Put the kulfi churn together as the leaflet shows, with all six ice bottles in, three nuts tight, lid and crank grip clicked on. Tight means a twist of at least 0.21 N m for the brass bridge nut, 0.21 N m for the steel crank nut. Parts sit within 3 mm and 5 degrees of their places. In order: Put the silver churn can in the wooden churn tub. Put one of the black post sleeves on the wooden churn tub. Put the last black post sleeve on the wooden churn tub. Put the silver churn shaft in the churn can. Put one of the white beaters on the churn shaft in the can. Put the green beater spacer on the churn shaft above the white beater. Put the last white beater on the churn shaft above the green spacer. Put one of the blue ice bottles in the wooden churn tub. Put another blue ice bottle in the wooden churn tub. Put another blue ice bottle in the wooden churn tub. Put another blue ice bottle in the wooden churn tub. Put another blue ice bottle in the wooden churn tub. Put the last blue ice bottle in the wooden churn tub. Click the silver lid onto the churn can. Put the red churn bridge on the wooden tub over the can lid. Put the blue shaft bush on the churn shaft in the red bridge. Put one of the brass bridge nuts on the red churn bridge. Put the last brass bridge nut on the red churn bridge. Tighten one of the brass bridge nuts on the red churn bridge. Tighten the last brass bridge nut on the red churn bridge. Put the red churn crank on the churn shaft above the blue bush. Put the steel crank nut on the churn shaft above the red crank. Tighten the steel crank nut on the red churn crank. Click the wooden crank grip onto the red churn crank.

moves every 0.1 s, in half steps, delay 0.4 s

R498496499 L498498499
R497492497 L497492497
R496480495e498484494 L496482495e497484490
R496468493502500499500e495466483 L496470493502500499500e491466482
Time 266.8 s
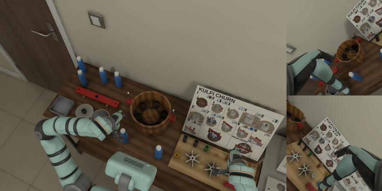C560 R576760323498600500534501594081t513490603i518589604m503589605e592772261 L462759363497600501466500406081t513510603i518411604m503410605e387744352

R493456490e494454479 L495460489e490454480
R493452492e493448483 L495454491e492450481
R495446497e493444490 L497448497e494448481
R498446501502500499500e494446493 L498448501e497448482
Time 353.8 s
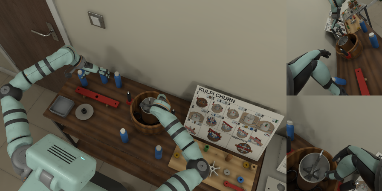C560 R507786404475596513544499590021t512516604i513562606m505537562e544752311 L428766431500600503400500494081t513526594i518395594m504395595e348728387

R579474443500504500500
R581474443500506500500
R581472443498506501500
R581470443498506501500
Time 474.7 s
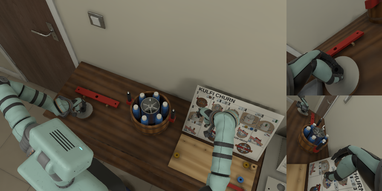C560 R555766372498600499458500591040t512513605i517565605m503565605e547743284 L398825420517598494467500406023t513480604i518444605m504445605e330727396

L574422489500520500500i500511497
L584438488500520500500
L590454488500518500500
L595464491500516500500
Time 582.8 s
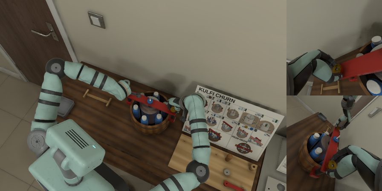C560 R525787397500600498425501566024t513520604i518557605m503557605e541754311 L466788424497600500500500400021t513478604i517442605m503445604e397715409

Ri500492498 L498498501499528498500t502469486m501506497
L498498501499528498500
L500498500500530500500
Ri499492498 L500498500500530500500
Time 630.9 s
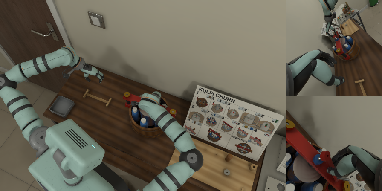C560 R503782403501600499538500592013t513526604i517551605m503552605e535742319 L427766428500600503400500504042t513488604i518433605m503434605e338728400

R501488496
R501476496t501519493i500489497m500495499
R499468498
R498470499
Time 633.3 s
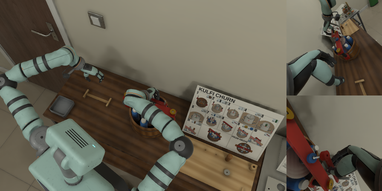C560 R503775403537593491538493592013t513527604i518552606m504552606e525731327 L427766428500600502400500504042t513488604i518433605m503434605e338728400

R501500496
R501504496501498502500
R501508496502496501500
R501508496502496501500i499487495
R501506498
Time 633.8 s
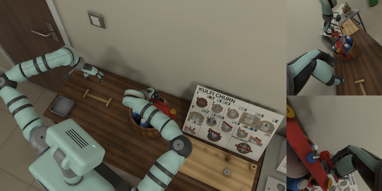C560 R503775403539592491538493592013t513527604i518552606m504552606e524731328 L427766428500600503400500504042t513488604i518433605m503434605e338728400

R499506496501498502500
R498504494
R501502496
hold
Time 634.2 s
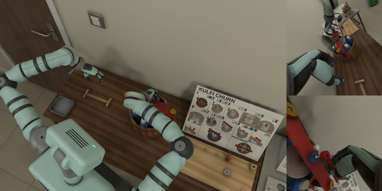C560 R504777403539592493536492593013t513527604i517552605m504552605e526733327 L427766428500600503400500504042t513488604i518433605m503434605e338728400

hold
R499496496
R499498496
R499504498498500501500
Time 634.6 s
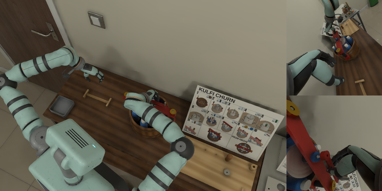C560 R503779403538592493535492593013t513527604i517552605m504552605e526733327 L427766428500600503400500504042t513488604i518433605m503434605e338728400

R502508499
R501506498498500501500
R501506498
R501506498
R499506496
R499506496
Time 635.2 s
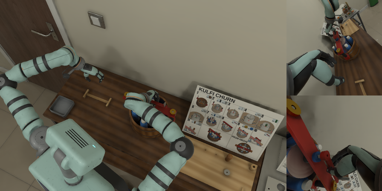C560 R503780403538592492535493593013t513527604i517552605m504552605e526734327 L427766428500600503400500504042t513488604i518433605m503434605e338728400

R501504496
R501502496
hold
hold
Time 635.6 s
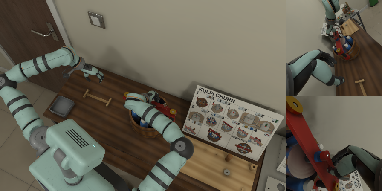C560 R503782403538592492535494593013t513527604i517552605m504552605e526735328 L427766428500600503400500504042t513488604i518433605m503434605e338728400

Rt502517494i500488496
Rt501508498i500494498m500497499
Rt500499500i499500500m500501500
Ri500501500
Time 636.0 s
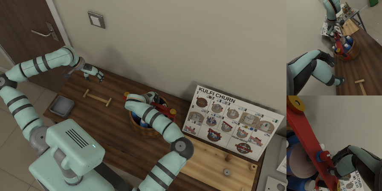C560 R504783403538592492535494593013t513527604i517552605m504552605e526736328 L427766428500600503400500504042t513488604i518433605m503434605e338728400

R501498498t500499500i500502500m500502500
Rt500499500i500502500m500502500
Rt500497500i500503500m500504500
Rt500491500i500509500m500509500
Rt500486500i501513500m500513500
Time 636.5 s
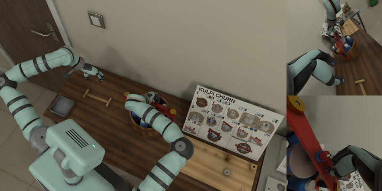C560 R504783403538592492535494593016t513525604i517553606m504553606e526736328 L427766428500600503400500504042t513488604i518433605m503434605e338728400

Rt500485500i501515500m500515500
hold
hold
Rm499502500
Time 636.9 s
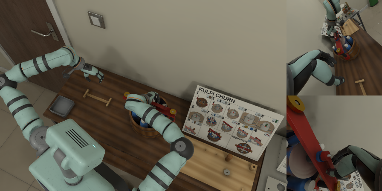C560 R504784403538592492535494593024t513521604i517557606m504558606e526736328 L427766428500600503400500504042t513488604i518433605m503434605e338728400

hold
hold
R499496496
hold
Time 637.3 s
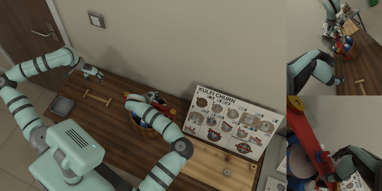C560 R504784403538592492535494593052t513507604i518572606m504572606e526736328 L427766428500600503400500504042t513488604i518433605m503434605e338728400

R499480496
R499454498
R508434491500502500500
R517426480502504501500
R539450463504510505500
R566492447505516509500
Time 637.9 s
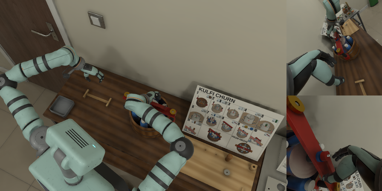C560 R503782403538592492535494593053t513506604i518572606m503573606e526735327 L427766428500600502400500504042t513488604i518433605m503434605e338728400

R580518439505518509500
R580528439505516509500
R577532438504514507500
R576534434502514508500
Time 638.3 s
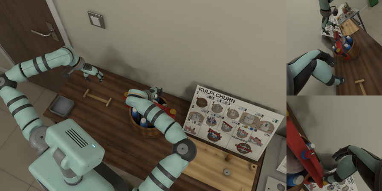C560 R508769399536593492539493592053t513506604i518572606m503573606e529728322 L427766428500600502400500504042t513488604i518433605m503434605e338728400

R576534432502514508500
R574532434504514507500
R575532436504514507500
R573534437504514507500
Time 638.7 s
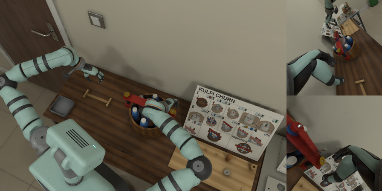C560 R525775386528596492550492586053t513506604i518572606m503573606e541732307 L428766428500600502400500504042t513488604i518433605m503434605e338728400

R573534437504514507500
R573532437504514507500
R574532434502514508500
R574532434502514508500
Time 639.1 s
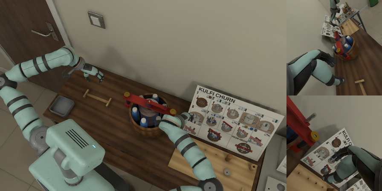C560 R542784372522597493559493580053t513506604i518572606m503573606e549737288 L427766428500600502400500504042t513488604i518433605m503434605e338728400

R574532434504514507500
R574534434506514507500
R573536435504514507500
R571536437504514507500
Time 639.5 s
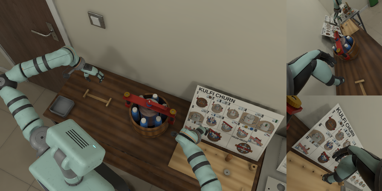C560 R558792358515599493568494573053t513506604i518572606m503573606e551740271 L428766428500600502400500504042t513488604i518433605m503434605e338728400

R572542439504516507500
R570552440505516509500
R559564447507516508500
R544572460506514507500
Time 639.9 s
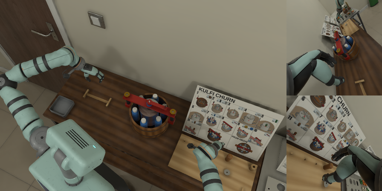C560 R576801342508600496576497564053t513506604i518572606m503573606e549742255 L428766428500600503400500504042t513488604i518433605m503434605e338728400

R528566475503512503500
R514552490502508501500
R503530497502504501500e503510512
R498510499
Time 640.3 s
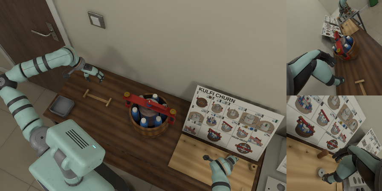C560 R589812331502600499583499556053t513506604i518572606m503573606e548744251 L428766428500600503400500504042t513488604i518433605m503434605e338728400

hold
hold
hold
R500496500
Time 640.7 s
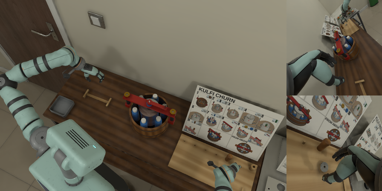C560 R594825328499600501586501551053t513506604i518572606m503573606e549749252 L428766428500600503400500503042t513488604i518433605m503434605e338728400

hold
R499494502
hold
hold
